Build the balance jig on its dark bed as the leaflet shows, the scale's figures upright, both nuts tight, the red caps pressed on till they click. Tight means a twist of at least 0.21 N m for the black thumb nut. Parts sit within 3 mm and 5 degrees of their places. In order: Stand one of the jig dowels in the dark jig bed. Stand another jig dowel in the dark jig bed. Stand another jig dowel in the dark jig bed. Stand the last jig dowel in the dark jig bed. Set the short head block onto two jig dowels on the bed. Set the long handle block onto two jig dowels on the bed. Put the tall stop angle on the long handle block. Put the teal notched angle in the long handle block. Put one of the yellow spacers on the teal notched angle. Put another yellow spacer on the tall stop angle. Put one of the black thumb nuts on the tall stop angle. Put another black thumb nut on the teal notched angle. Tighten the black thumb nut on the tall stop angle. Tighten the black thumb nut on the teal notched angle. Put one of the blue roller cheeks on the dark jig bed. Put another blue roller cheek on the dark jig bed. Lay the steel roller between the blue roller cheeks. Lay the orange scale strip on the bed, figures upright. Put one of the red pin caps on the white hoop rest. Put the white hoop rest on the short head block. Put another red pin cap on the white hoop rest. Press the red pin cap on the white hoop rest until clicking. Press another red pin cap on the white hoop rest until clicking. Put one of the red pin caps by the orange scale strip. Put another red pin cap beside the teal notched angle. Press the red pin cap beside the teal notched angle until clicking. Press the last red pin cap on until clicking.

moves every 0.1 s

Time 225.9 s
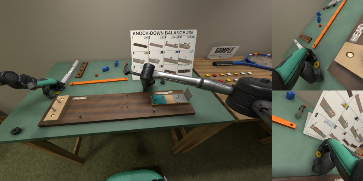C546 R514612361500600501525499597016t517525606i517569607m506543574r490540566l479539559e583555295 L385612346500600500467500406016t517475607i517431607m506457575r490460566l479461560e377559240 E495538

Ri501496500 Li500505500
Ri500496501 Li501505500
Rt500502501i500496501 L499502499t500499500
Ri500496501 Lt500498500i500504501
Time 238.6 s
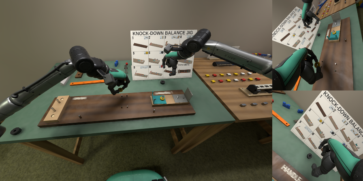C546 R543582365500600500473500596040t515510616i515586618m506544574r490540566l479539560e608542279 L481586329500600500430500429008t518470607i518438608m506456564r490458558l479458552e397565268 E495538

R501499502t500498501
R500500500500500500500
Rt500499501
hold
Rt501498502i501503502m500500504
Rt502492505i503509506m499502521
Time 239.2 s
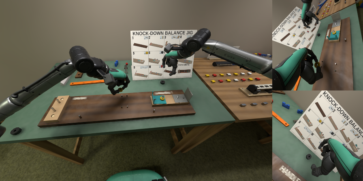C546 R543581366500600501473500596042t515508618i515586619m506544575r490540566l479539560e608542280 L481586329500600500430500429008t518470607i518438608m506456564r490458558l479458552e397565268 E495538

Rt501485506i506515506m499522542
Rt498484504i505516503m500555545
Rt499489501i506510500m501554529
Rt501494499m501541509
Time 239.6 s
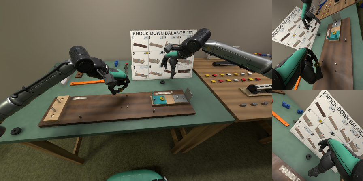C546 R543582365500600501473500596091t515491624i521605624m505588625r490540566l479539560e608542280 L481586329500600500430500429008t518470607i518438608m506456564r490458558l479458552e397565268 E495538

Rt500497499m501519500
Rt500498500
hold
hold
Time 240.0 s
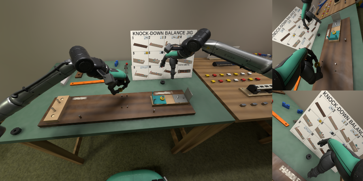C545 R543582365500600501473499596096t515488623i524606624m506606625r490540566l479539560e608542280 L481586329500600500430500429008t518470607i518438608m506456564r490458558l479458552e397565268 E495538

hold
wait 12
R501502501t500503501i500497501m500496500
R501505503t500507501i500493501m500497500
R500509504t500509501i500491501m500495500
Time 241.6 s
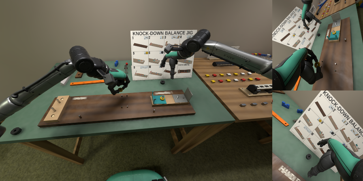C545 R544583366500600501473500596096t515491624i523603625m506604625r490540566l479539560e608542280 L481586329500600500430500429008t518470607i518438608m506456564r490458558l479458552e397565268 E495538

R500511505t500509500i500491500m500493500
R500512506t500510500m500488500
R500512506t500507500i500493500m500488500
R500513506t500509500i500489500m500488500
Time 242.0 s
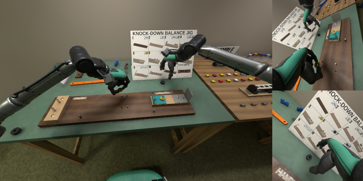C546 R543588368500600500473500596075t515502624i523593625m506593625r490540566l479539560e607544281 L481586329500600500430500429008t518470607i518438608m506456564r490458558l479458552e397565268 E495538

R500515506500501500500t500508500i500486500m500488500
R500517505t500512500i500488500m500488500
R500517503t500504500i500499500m500499500
R500515501t500508500i500498500m500498500r500500497l500500497
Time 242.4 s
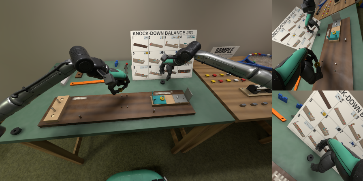C546 R543595371500600500474500597051t515513624i523579625m506580625r490540566l479539560e605546282 L481586329500600500430500429008t518470607i518438608m506456564r490458558l479458552e397565268 E495538

R500511501t500501500i500497500m500496500r500499500l501500500
R500506501t500504500m500495500r500500501
R500502500t500499500i500500501m500499500r500500502l500500501
Rt500505500i500499500m500499500r500501500
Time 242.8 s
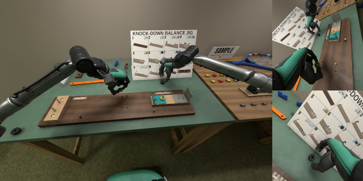C546 R543598371500600500474500597046t515516624i523577625m506577625r490540566l479539559e605548282 L481586329500600500430500429008t518470607i518438608m506456564r490458558l479458552e397565268 E495538

Rt500501500m500498500
Rt500502500m500498500
R500502499
R500506499t500504500i500498500m500499500
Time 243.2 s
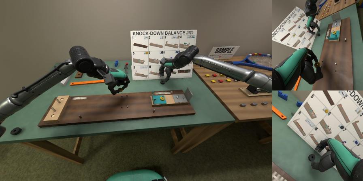C545 R543598371500600500474500597043t515518624i523576625m506576625r490541566l479539559e605548282 L481586329500600500430500429008t518470607i518438608m506456564r490458558l479458552e397565268 E495538

R499510499t500501500i500499500
R499512499t500503500i500499500m500498500
R500513500t499500500i500499500m500499500
R500513500i500501500
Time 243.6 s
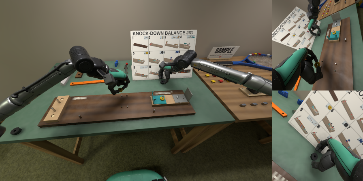C546 R543603371500600500474500597039t515520624i523575625m506574625r490541566l479539559e605549282 L481586329500600500430500429008t518470607i518438608m506456564r490458558l479458552e397565268 E495538

R500510500i500499500
R500506500
hold
hold
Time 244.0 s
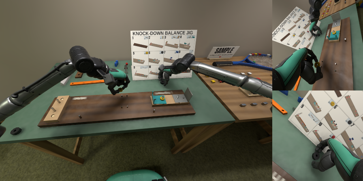C546 R543606371500600500474500597039t515520624i523574625m506574625r490541566l479539559e604550282 L481586329500600500430500429008t518470607i518438608m506456564r490458558l479458552e397565268 E495538

hold
Rt500505500i500495500m500495500
R500500500i500491500
Ri500496500m500495500
Rt500504500i500496500m500495500
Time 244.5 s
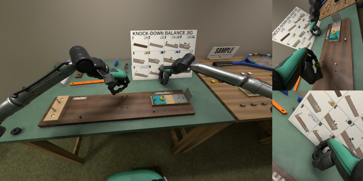C546 R543606371500600500474500597029t515524624i523567625m506570625r490541566l479539559e604550282 L481586329500600500430500429008t518470607i518438608m506456564r490458558l479458552e397565268 E495538

Rt500504500i500497500m500495500
Rt501500500i501500500m501500500
Rt501506498i500497499m500498499
Rt501514496i499494498m500495498r500500497l500500498
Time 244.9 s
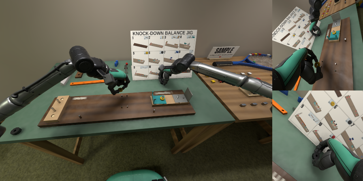C545 R543606371500600500474500597026t515526624i524567625m507567625r490541566l479539559e604550282 L481586329500600500430500429008t518470607i518438608m506456564r490458558l479458552e397565268 E495538

Rt501520495i498490498m499491497l501500497
Rt501518495r500500497
Ri499489497m500491497r500500497l501501497
Rt501516495
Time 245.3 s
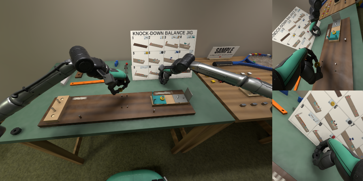C546 R543606371500600500474500597022t515529624i524566625m506566625r490541562l479539556e604550282 L481586329500600500430500429008t518470607i518438608m506456564r490458558l479458552e397565268 E495538

Rt501514496i499490497m500493497r500500497l500500498
Rt501513496i498492498m500493498r500501497l500500498
Rt501513497i498493498m500494498l500500498
Rt501512497m500495498r500501497l500501498
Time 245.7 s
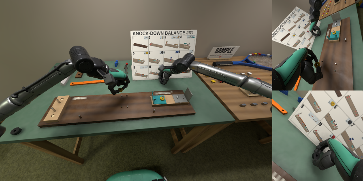C546 R543606371500600500474500597022t515528624i524565625m506565625r490541559l479540554e604550282 L481586329500600500430500429008t518470607i518438608m506456564r490458558l479458552e397565268 E495538

Ri499493498l500501498
Rt501512497r500501498
Rt501511497i499494498l500501499
R500495499
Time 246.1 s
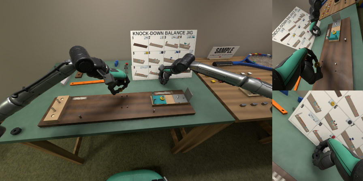C546 R543606371500600500474500597022t515528624i524565625m506565625r490542556l478541551e604550282 L481586329500600500430500429008t518470607i518438608m506456564r490458558l479458552e397565268 E495538

R500486498m500496499r499501499
R500476496t501512497m500495499
R501468495t501513496i499493498
R506466493499501500500t501514496m500494498
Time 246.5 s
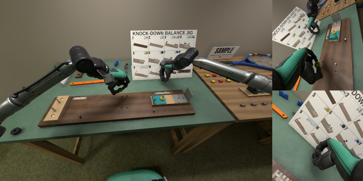C546 R543599370500600500474500597023t515528624i523566625m506565625r490543556l478542551e606548281 L481586329500600500430500429008t518470607i518438608m506456564r490458558l479458552e397565268 E495538

R514467492499503500500
R522473489500505500500t501513497
R529479487500507500500
R534485486499509500500
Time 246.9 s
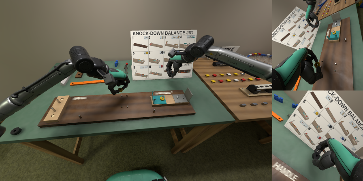C546 R552586365500600500481500598022t515528624i524566625m507565625r489543556l478542551e612543275 L481586329500600500430500429008t518470607i518438608m506456564r490458558l479458552e397565268 E495538

R536487487499509500500
R536488487500509500500
R535488487500509500500t500512497
R535488487500509500500
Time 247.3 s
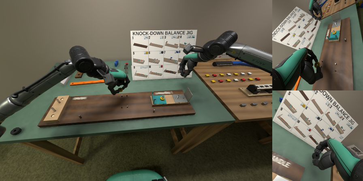C546 R565581360500600500492500600022t515528624i524566625m507565625r489543556l478542551e618541266 L481586329500600500430500429008t518470607i518438608m506456564r490458558l479458552e397565268 E495538

R535488486499509500500
R535490485499508500500
R535492483500506500500t501511497i499494499m499495498
R534495480500504500500
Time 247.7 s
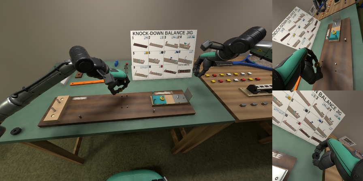C546 R582577353500600500506500600022t515528624i524566625m506565625r489543556l478542551e623538255 L481586329500600500430500429008t518470607i518438608m506456564r490458558l479458552e397565268 E495538

R533498478
R530500478499501500500
R527501479t501510497
R521501483
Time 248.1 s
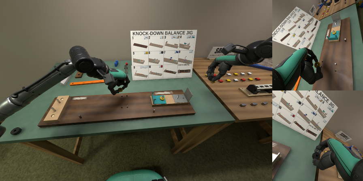C545 R595576344500600500508500600022t515528624i523566625m506565625r489543556l478542551e627535242 L481586329500600500430500429008t518470607i518438608m506456564r490458558l479458552e397565268 E495538

R516501487
R510501492t501511497
R505500496t501513497i499493498
Rm500494498
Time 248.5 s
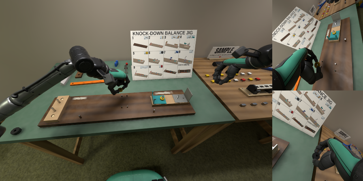C545 R600577341500600500508500600022t515528624i523565625m506565625r489543556l478542551e627534236 L481586329500600500430500429008t518470607i518438608m506456564r490458558l479458552e397565268 E495538

Rt501514497i499492498
hold
Rt500512497i499493498 L505499500
Rt500511497m501495498 L513499499500498500500
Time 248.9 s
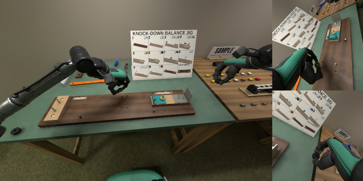C545 R600577341500600500508500600022t515528624i524565625m506565625r489543556l478542551e628534236 L482586329500600500430500429008t518470607i518438608m506456564r490458558l479458552e398565269 E495538

R500500500t500510497i499494498 L522499499500497501500
Rt500509498i499495499m500496499 L529499499500496501500
Rm500496499 L534498500501495500500
Rt501510498 L536498500501494500500
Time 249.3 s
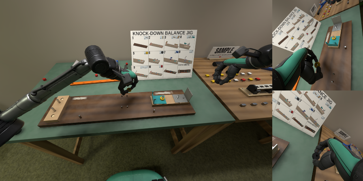C545 R600577341500600500508500600023t514527624i524565625m506565625r489543556l478542551e627534236 L492586329499600500433499425008t518470607i518438608m506456564r490458558l479458552e406566275 E495538

L537498499500495500500
Rt501509498 L537498499500495500500
Rt501508498 L537498499501494500500
Rt501507499i500495499m500496499 L538498499501494500500
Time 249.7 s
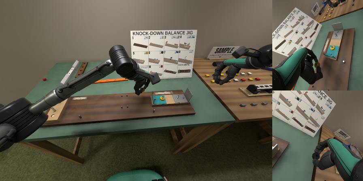C546 R600577341500600500508500600023t514528624i524565625m506565625r489543556l478542551e627534236 L509585329499600500441499420008t518470607i518438608m506456564r490458558l479458552e420566282 E495538

Rm500497499 L538498499501495499500
Ri499496499 L538499499500495499500e533494511
Rt501506499i499497499r500500501 L538498500500495500500
Rt500505499m500498499l501500501 L538498500501495500500
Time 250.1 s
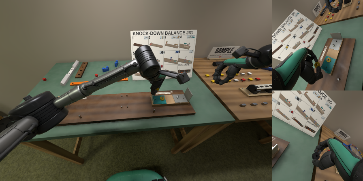C545 R600577341500600500508500600023t515527625i524565626m506565625r489543556l478542551e627534236 L525585329499600499447499415008t518470607i518438608m506456564r490458558l479458552e434564287 E495538

Rt500504499i500498499m500499499r500499502l501499502 L538499500501495500500
Rr500499503l501499503 L538500500501495500500e534486506
L538503500501496500500e529477507
Rt501507498i499496499m500497499 L536507502e526475506
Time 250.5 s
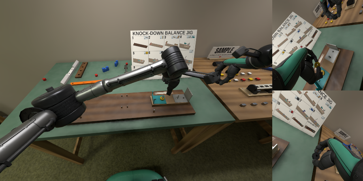C546 R600577341500600500508500600024t515527625i524566625m506566625r490542559l479541553e627534236 L540585329499600500453500412008t518470607i518438608m506456564r490458558l479458552e449558290 E495538

Rt501510498i499495499m500496499r500500499l500500499 L532512502500499499500e523479503
Ri499494499m500495499r500501498l500501498 L525515502e519484501
Rt501511497m500495498r500501497 L516515502e511488500
Rl500501498 L507515501e503491501
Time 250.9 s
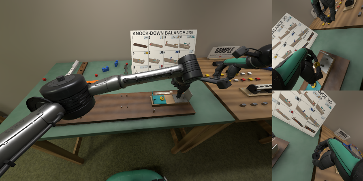C546 R600577341500600500508500600023t515528624i524565625m506565625r490543558l478541552e627534236 L553591330499600500454500411008t518470607i518438608m506456564r490458558l479458552e458551290 E495538

Rt501509497m500496498 L501511500e498494502
Rt501508498i499495498m500496499 Le497497501
L499501500
Rt501510498i499494498
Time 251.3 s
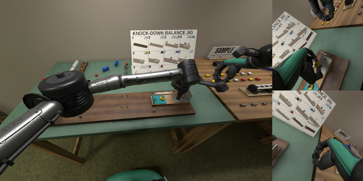C546 R600577341500600500508500600023t515527624i524565625m506565625r490543556l478542551e627534236 L553594330500600500454500411008t518470607i518438608m506456564r490458558l479458552e457549291 E495538

Rt501513497m500495498
Rt501514497i499493499m500494498
Rt501513497
Rt501512497 L500500500501500501500
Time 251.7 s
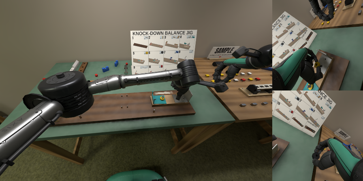C546 R600577341500600500508500600022t515528624i524565626m506565625r490543556l478542551e627534236 L553594330500600500454500411008t518470607i518438608m506456564r490458558l479458552e457549291 E495538

Rt501510497i498494498m500495498r500501499 L500500499502500502500
Rt501508498i499495498m500496499 L501500499502500502500
Rt501507499i499496499m500497499 L501500499503500503500
Ri499496499 L500501500504500503500
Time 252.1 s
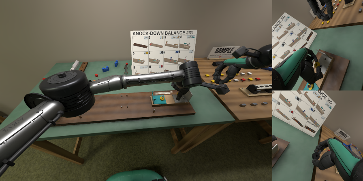C545 R600577341500600500508500600023t515527624i524565625m506565625r490543556l478542551e627534236 L553594330497600503454501411008t518470607i518438608m506456564r490458558l479458552e459548291 E495538

Rt501509498 L500501499503500503500
Rt500508498 L500501499502500503500
Rt500507498 L500500499502500502500
Rt500506499m500498499r500499501
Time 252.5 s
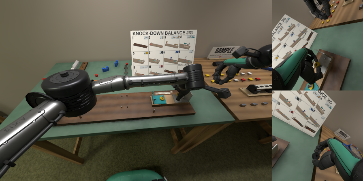C545 R600577341500600500508500600023t515527624i524565625m506565625r490544556l478542551e627534236 L553595330492599507454503411008t518470607i518438608m506456564r490458558l479458552e460548291 E495538

Rl501500501
Rm500497499
Rt501508498 L500500500
hold
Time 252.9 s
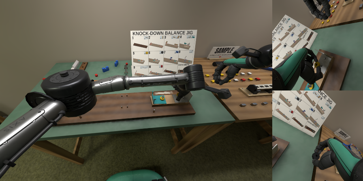C546 R600577341500600500508500600023t515527625i524565625m506565625r490543557l479542552e627534236 L553595330492599508454503411008t518470607i518438608m506456564r490458558l479458552e460548291 E495538

L500500500
Rt500506498m500498499
L500501501
Rt500508498m500497499 L500502501
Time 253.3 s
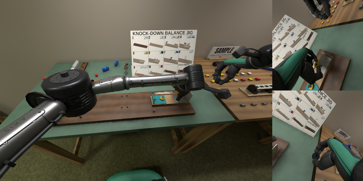C545 R600577341500600500508500600023t515527624i524565625m506565625r490543557l479542552e627534236 L553595330492599508454503411008t518470607i518438608m506456564r490458558l479458552e460548290 E495538

Rt501511498i499494499m500496499 L500502500
Rt501514497i499493498m500494498r500501499l500500499 L500502499
Ri499492498
Rt501512497i499493498
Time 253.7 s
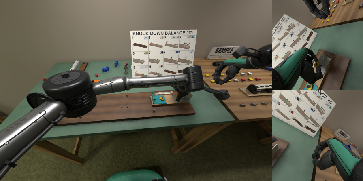C546 R600577341500600500508500600022t515528624i524565625m506565625r490543556l478542551e627534236 L553596330492599508454503411008t518470607i518438608m506456564r490458558l479458552e460548290 E495538

Rt501510497i499494498m500495498
Rt501508498i499495498m500496499
Rm500497499
hold
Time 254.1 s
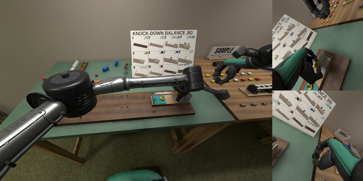C546 R600577341500600500508500600023t515527624i524565625m506565625r490543556l478542551e627534236 L553596330492599508454503411008t518470607i518438608m506456564r490458558l479458552e460548290 E495538

Rt501510498i499494499m500496499 L500500500
Rt501511497m500495498 L500501500
L500502500
Ri499494498 L500503500
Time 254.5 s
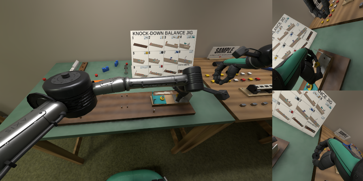C546 R600577341500600500508500600022t515528624i524565625m506565625r490543556l478542551e627534236 L553597330492599508454503411008t518470607i518438608m506456564r490458558l479458552e460549290 E495538

Rt500510498m500496499 L500503499
L500503499
L499504499
L499504500
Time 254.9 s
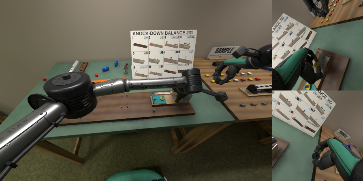C545 R600577341500600500508500600022t515527624i524565625m506565625r490543556l478542551e627534236 L553599330492599507454503411008t518470607i518438608m506456564r490458558l479458552e460549290 E495538

L500504500
Rt501509498i499495499 L500504500
L500503500
Rt501508498 L500502500
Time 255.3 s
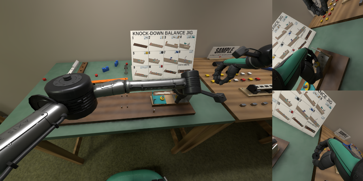C546 R600577341500600500508500600023t515527624i524565625m506565625r490543556l478542551e627534236 L553600330492599507454503411008t518470607i518438608m506456564r490458558l479458552e460550290 E495538

Rm500497499 L500502500
Ri499495499
Rt501507499i499496499
hold
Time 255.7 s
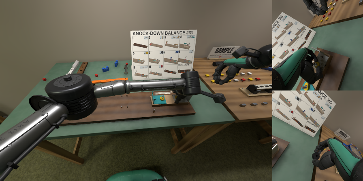C546 R600577341500600500508500600023t515527624i524565625m506565625r490543556l478542551e627534236 L553601330492599507454503411008t518470607i518438608m506456564r490458558l479458552e460551290 E495538

hold
hold
Rt501506498m500498499r500499501l500500501
Ri499497499 Lt499499500i500503499
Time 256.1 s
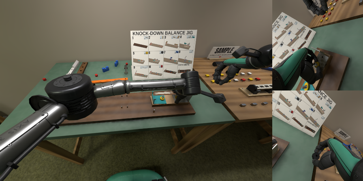C546 R600577341500600500508500600023t515527624i524565625m506565625r490543557l478542551e627534236 L553601330492599508454503411008t518470607i518438608m506456564r490458558l479458552e460551290 E495538

Rt500505499r500499502l501499502 Lt501500500i500501500
Rt500507499i499496499 Lt500501500i500499500
Rt501511498i499494499m500496499 Lt500502500i500498500
Rt501513497i499493498m500495498r500501499l500501499 Lt500503501i500497500
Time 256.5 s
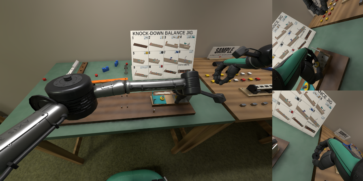C546 R600577341500600500508500600023t515527624i523565626m506565625r490542558l479541553e627534236 L553601330492599508454503411010t518471607i518436608m506456564r490458558l479458552e460551290 E495538

Rt501511497r500501498 Lt500502500
Rt501509498i499494498m500496499 Lm500501503r500500502l500501502
Rt500508498i499495499m500497499l500500499 Li500499499m500500506r500502503
Lt499504500i499495499m500501507r500501503l501502503
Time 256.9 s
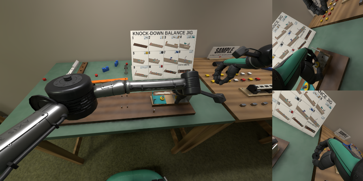C546 R600577341500600500508500600023t515527624i523565625m506565625r490543557l478542551e627534236 L553601330492599508454503411012t518473607i518434608m507456567r490458559l478459553e460551290 E495538

Lt499505500i499494499m500500506l501502503
Rt500508498 Li499495500m500500504r500500502l500501502
Rt501507498i500495498m500497499 Ll500500502
Lm500500503r500500502l500500502
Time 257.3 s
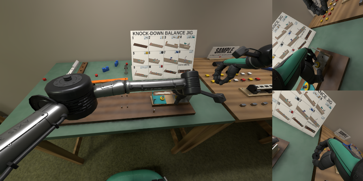C545 R600577341500600500508500600023t515527624i524565625m506565625r490543556l478542551e627534236 L553600330492599508454503411020t517478607i517429608m507456573r490459562l479461557e460551290 E495538

Ri500496499 Lr500500502
Rt501510498i499495499 Lm499500503r500500502l500500502
Rt501513497i498494498m500495498 Lr500500502
Ri498493498 Ll500500502
